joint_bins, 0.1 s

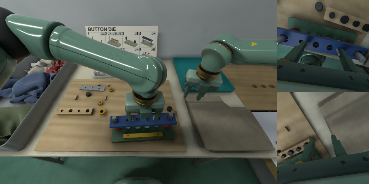R joints 118 50 -115 114 -111 90 -131, 461 -236 126, 0 0 -100, -26 -97 0, 44. L joints 113 8 -103 114 124 -89 -48, 359 -19 131, 0 0 -100, 6 -100 0, 88. Torso joints 270. Base. Head 0 50. Camera 172 0 500, 64 0 -77, 0 -100 0

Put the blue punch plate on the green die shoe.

128 128 128 128 128 128 128 103 127 128 128 128 127 128 128 181 128 128 128 128 128 128
